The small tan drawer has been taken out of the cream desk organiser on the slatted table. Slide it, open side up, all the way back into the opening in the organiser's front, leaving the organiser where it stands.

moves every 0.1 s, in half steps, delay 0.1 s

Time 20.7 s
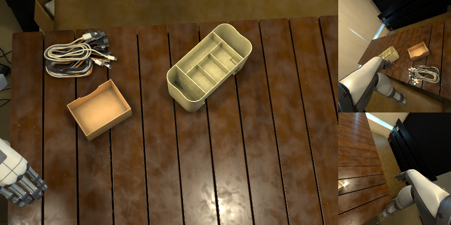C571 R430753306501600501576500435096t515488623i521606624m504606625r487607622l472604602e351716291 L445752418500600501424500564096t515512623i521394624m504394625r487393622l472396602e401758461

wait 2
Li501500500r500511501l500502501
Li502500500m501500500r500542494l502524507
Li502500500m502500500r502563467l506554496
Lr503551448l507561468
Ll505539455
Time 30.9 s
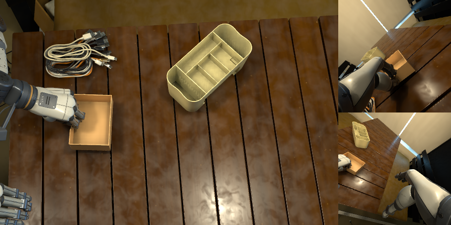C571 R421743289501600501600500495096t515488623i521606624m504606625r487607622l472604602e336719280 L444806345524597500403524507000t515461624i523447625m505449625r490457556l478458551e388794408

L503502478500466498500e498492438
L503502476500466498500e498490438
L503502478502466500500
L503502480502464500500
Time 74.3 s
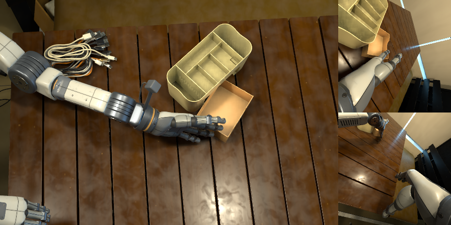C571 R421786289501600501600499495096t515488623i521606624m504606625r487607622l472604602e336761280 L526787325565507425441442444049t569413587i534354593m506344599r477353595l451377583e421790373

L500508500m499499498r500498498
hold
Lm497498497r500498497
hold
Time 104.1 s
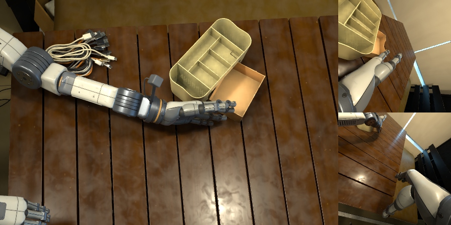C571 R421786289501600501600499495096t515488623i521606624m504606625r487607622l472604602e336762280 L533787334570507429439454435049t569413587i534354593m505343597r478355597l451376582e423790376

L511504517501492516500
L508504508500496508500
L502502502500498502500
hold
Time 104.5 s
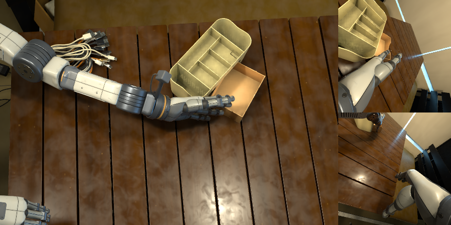C571 R421786289501600501600499495096t515488623i521606624m504606625r487607622l472604602e336762280 L535788337573514433448449432049t569413587i534354593m505343597r478355597l451376582e425782377

hold
L500500500
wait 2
L500512500
L500524498
L500522500502500498500
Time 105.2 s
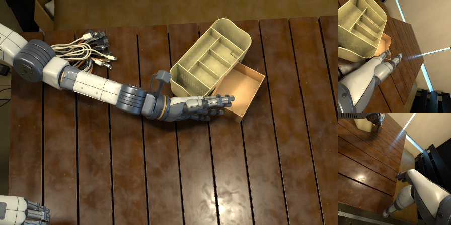C571 R421786289501600501600499495096t515488623i521606624m504606625r487607622l472604602e336762280 L534789337573514433448449432049t569413587i534354593m505343597r478355597l451376582e425782377

L500516500506500496500
L498514496516500493500m496500500
L496510494521500489500
L498492498506500494500m496500500r500497495
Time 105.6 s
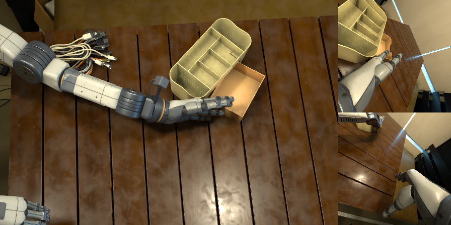C571 R421786289501600501600499495096t515488623i521606624m504606625r487607622l472604602e336762280 L534792336574516435446456428049t569413587i534354593m508343598r477355597l451376582e425784377

L500474502492500504500m497500500
L498474498492500506500r500496494
L496488494m501500500r500497495
L496496494r500497496
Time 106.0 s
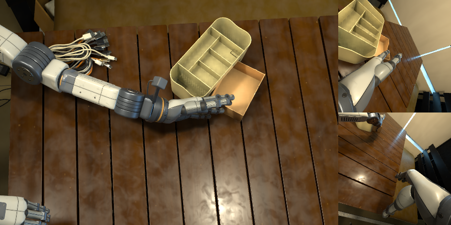C571 R421786289501600501600499495096t515488623i521606624m504606625r487607622l472604602e336762280 L534789336574516435446456428049t569413587i534354593m504343598r477355597l451376582e424783376

Lr500498497
L500500500
hold
hold
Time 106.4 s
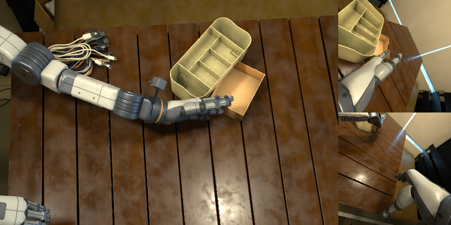C571 R421786289501600501600499495096t515488623i521606624m504606625r487607622l472604602e336762280 L533788335574516435446456428049t569413587i534354593m505343598r477354596l451376582e424783376

hold
L505502510494500506500
L511504519487502509500
L507510514
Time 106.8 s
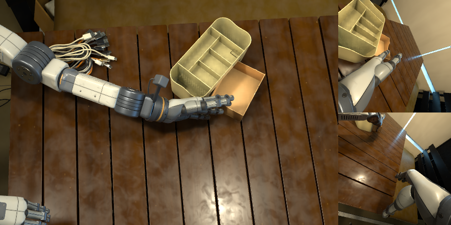C571 R421786289501600501600500495096t515488623i521606624m504606625r487607622l472604602e336762280 L534788337573516434447452430049t569413587i534354593m505343598r477355597l451376582e425783376

L502518506498500502500
L500518502
L500514500r499496494
hold
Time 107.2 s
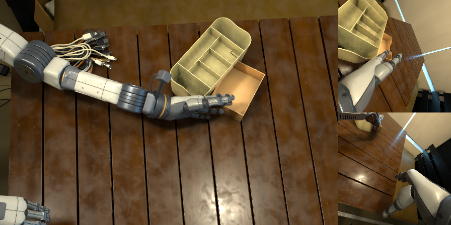C571 R421786289501600501600499495096t515488623i521606624m504606625r487607622l472604602e336762280 L535791338573515433447450431049t569413587i534354593m508343598r477355598l451376582e425784378

L500508500m496500500r500495493
Lr500494492
L500508502498500502500m495500500r500494491
Lm494500500
Lm493500501r501496493
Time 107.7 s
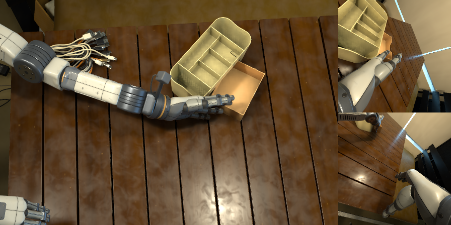C571 R421786289501600501600499495096t515488623i521606624m504606625r487607622l472604602e336762280 L535791338573515433447450431050t569413587i534354593m509343597r476353595l451376582e425784378

L500508500r502495492
Lm492501501
Lm492501502r502495491
L500510500500500500500m491501502r502495490
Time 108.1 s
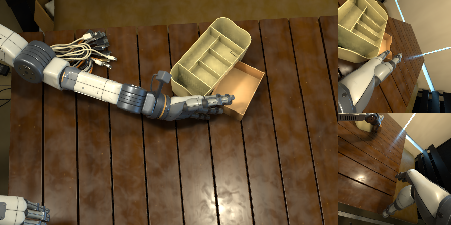C571 R421786289501600501600499495096t515488623i521606624m504606625r487607622l472604602e336762280 L535791338573515433447450431050t569413587i534354593m508342596r476353595l451376582e425784378

L496514496506500494500r503494489
L491520489515500489500m491502503r503494489
L489522485515500487500r504495492
L489520489513500489500m490502503
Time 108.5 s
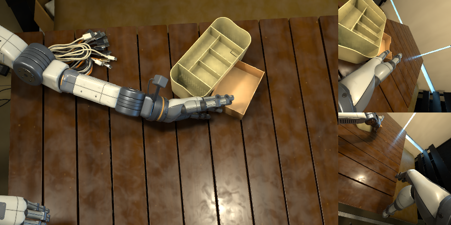C571 R421786289501600501600499495096t515488623i521606624m504606625r487607622l472604602e336762280 L534792337573515434445457428050t569413587i534354593m508342596r475353592l451376582e424788377

L492518496511500491500r505495494
L496514498510500495500
L498512502510498495500m489503503r506495496
L502510506508498496500
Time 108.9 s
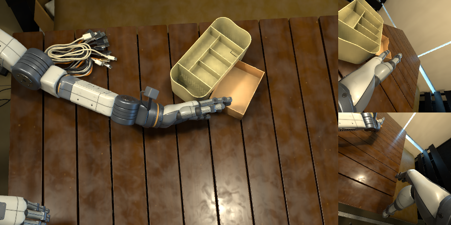C571 R421786289501600501600499495096t515488623i521606624m504606625r487607622l472604602e336762280 L532795335574516435441469425050t569413587i534354593m507342597r475353591l451376582e422792376

L506492508496498506500m490502501
L508476508485500513500m490500499r506497498
L506480506487500511500m491499498
Lm493499497r505497497
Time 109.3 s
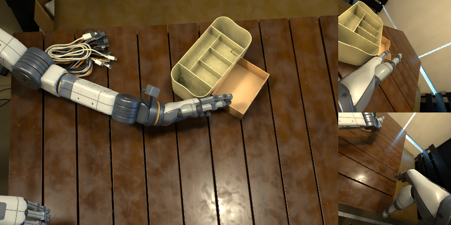C571 R421786289501600501600499495096t515488623i521606624m504606625r487607622l472604602e336762280 L533793337575517436443466425049t569413587i534354593m503344599r477351592l451376582e423790376

L500500500m495499497
Lr503498497
Lm496499496r502498497
L500500500m497498495r502498498
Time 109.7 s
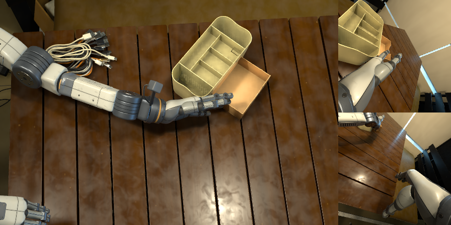C571 R421786289501600501600499495096t515488623i521606624m504606625r487607622l472604602e336762280 L533791337575517436444464425049t569413587i534354593m502344599r479351592l451376582e423789376

L500496500m498497494r501499498
L498490502m498496493r501499499
L498484500m499496493r500499498
L496484498m503499497r498500500
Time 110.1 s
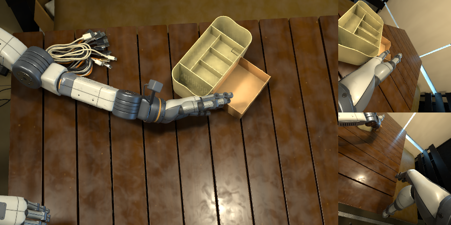C571 R421786289501600501600500495096t515488623i521606624m504606625r487607622l472604602e336762280 L533791337575517436444464425049t569413587i534354593m500343597r480351593l451376582e423790376

L492488492500500506500m505500500
L489496487501500514500m504501501r498501501
L487506487501498518500
L486522493501498522500
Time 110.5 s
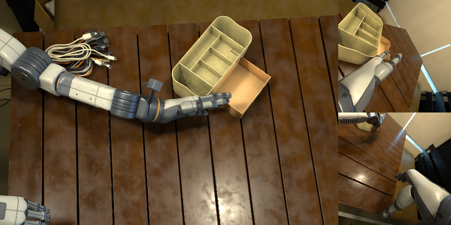C571 R421786289501600501600500495096t515488623i521606624m504606625r487607622l472604602e336762280 L531788336574521436446461425049t569413587i534354593m505344600r478352593l451376582e423787375

L496530502501500522500
L504528508501502520500
L506518508499502512500
hold
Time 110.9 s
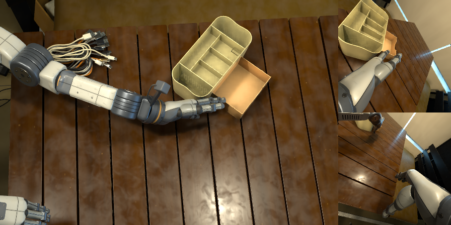C571 R421786289501600501600500495096t515488623i521606624m504606625r487607622l472604602e336762280 L530794336570532436453453425048t569413587i534354593m505346602r477352594l451376582e424781375

L500500500
hold
hold
L504500502500498500500
L506498506502496498500
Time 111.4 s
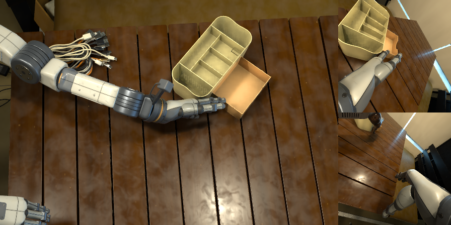C571 R421786289501600501600500495096t515488623i521606624m504606625r487607622l472604602e336762280 L530795336569533436453452426048t569413587i534354593m505346602r477352594l451376582e424781376

L504496504502492492500
L502498500505488486500
L500502498507486482500
L498504500507484480500m501495494
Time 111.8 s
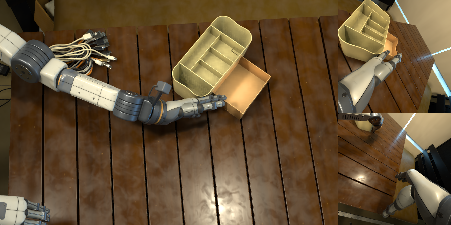C571 R421786289501600501600500495096t515488623i521606624m504606625r487607622l472604602e336762280 L531794337574531440455456422048t569413587i534354593m505346602r477352594l451376582e424780376

L496508500507486482500m501496495
L496510502507488486500
L498506502504492492500
hold
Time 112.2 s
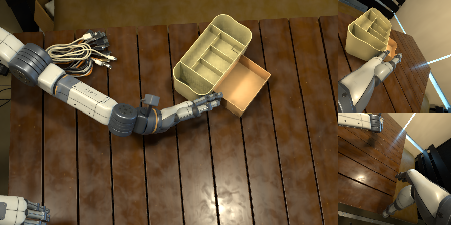C571 R421786289501600501600500495096t515488623i521606624m504606625r487607622l472604602e336762280 L531796337583524450459466415049t569413587i534354593m506343598r477352594l451376582e423780374

hold
hold
L498496494494504496500
L494492496487508489500
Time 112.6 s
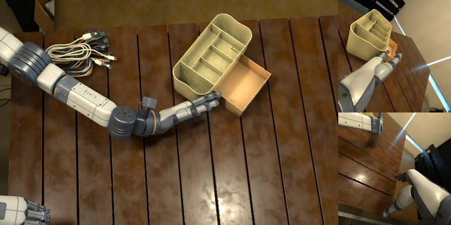C571 R421786289501600501600500495096t515488623i521606624m504606625r487607622l472604602e336762280 L531796337584523451459467415050t569413587i534354593m506343597r477352594l451376582e423778374

L492492498483508489500
L496486496481510487500
L500484492477512485500
L506486494473514484500
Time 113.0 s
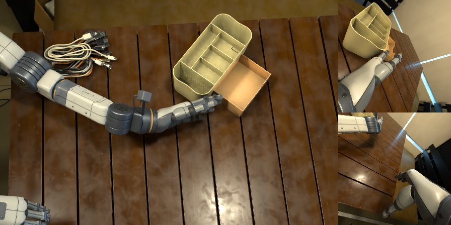C571 R421786289501600501600499495096t515488623i521606624m504606625r487607622l472604602e336762280 L530793336582510444451462422050t569413587i534354593m506342597r477352594l451376582e420793374

L512486497471514486500
L516488499471514488500
L520494501473514488500
L524496507473514490500
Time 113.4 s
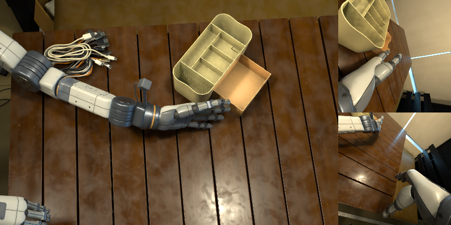C571 R421786289501600501600499495096t515488623i521606624m504606625r487607622l472604602e336762280 L531789335576488436439452437050t569413587i534354593m506342597r477352594l451376582e421796377

L523496511472514492500
L517498511476512495500m500501501
L511500511482510497500
L513498517486508497500e510478507
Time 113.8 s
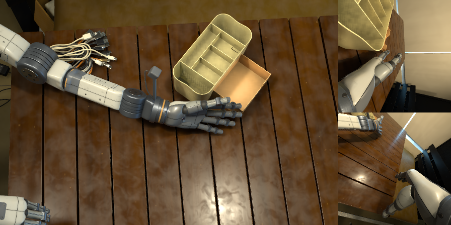C571 R421786289501600501600499495096t515488623i521606624m504606625r487607622l472604602e336762280 L536788338568470433430446454050t569413587i534354593m506343597r477352594l451376582e424793381

L511500515486506497500e506470500
L502500500490506499500m500499499
L498502494496504500500
R500498500
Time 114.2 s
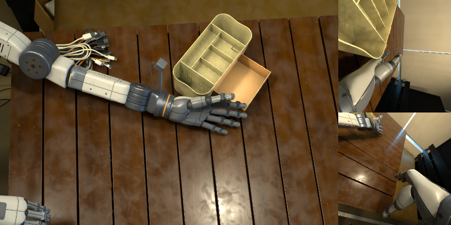C571 R421786289501600501600500495096t515488623i521606624m504606625r487607622l472604602e336762280 L537787340563462432427443463049t569413587i534354593m506343598r477352594l451376582e426788382

hold
hold
hold
L502500504500498500500
L502500506500496500500
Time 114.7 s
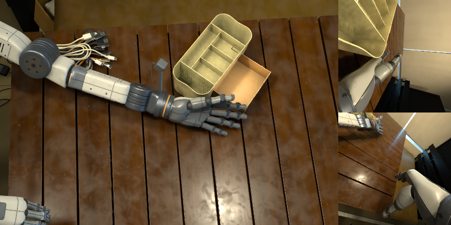C571 R421786289501600501600500495096t515488623i521606624m504606625r487607622l472604602e336762280 L537787340563462432426443463050t569413587i534354593m506343597r477352594l451376582e426788382

L500502506502494502500
L498502504502494502500
L496500504502494502500
Le492516498
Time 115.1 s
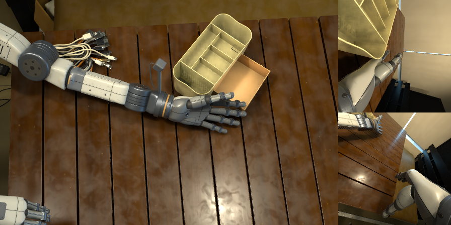C571 R421786289501600501600500495096t515488623i521606624m504606625r487607622l472604602e336762280 L537787341566463434428443460050t569413587i534354593m506343597r477352594l451376582e425790381

L498500502502498500500
L500504500502498500500
hold
hold
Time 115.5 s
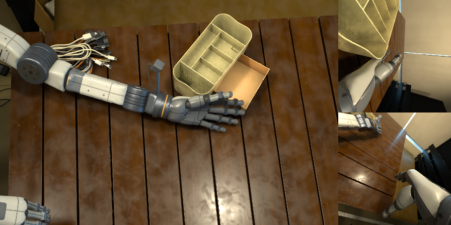C571 R421786289501600501600500495096t515488623i521606624m504606625r487607622l472604602e336761280 L537788341568465435430443458050t569413587i534354593m506343597r477352594l451376582e424792380

L500494502508498502500e502510508
L493492490516500509500
L485494479517502511500e500516508
L484498473529506512500
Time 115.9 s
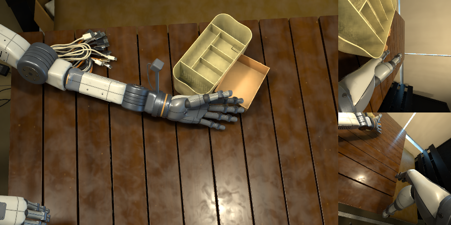C571 R421786289501600501600500495096t515488623i521606624m504606625r487607622l472604602e336761280 L536787341569470434432443454050t569413587i534354593m506343597r477352594l451376582e424794381

L483506475547510515500
L480510473557516513500
L479514477559518511500
L479518483559520511500
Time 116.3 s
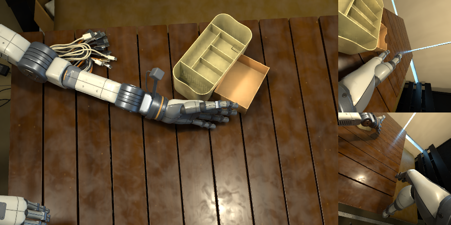C571 R421786289501600501600499495096t515488623i521606624m504606625r487607622l472604602e336761280 L532789334566500425433453442050t569413587i534354593m506343597r477352594l451376582e424793382

L475520485558520509500
L471522486558522507500
L471524488558522505500
L470526494558522501500
